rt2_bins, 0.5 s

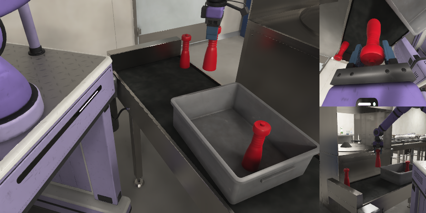R 627 548 296, 0 1 -100, -3 -100 -1, 48. Camera 698 -404 654, -22 77 -60, 96 28 0

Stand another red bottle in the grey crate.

0 170 45 135 128 128 122 152
